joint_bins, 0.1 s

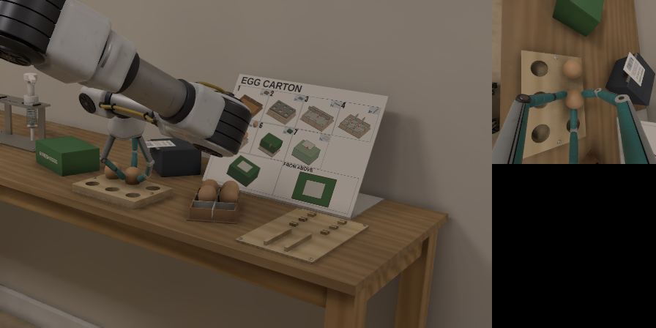R joints 61 25 -83 106 37 -73 117, 625 67 48, 44 25 -86, 78 -59 23, 35, tips 0 -22 199, 21 12 199, -22 12 199. Torso joints 373. Base. Camera -710 -970 553, 85 46 -27, 49 -87 5

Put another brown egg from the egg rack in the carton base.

128 128 128 128 128 128 128 29 128 128 128 128 128 128 128 128 128 128 128 128 128
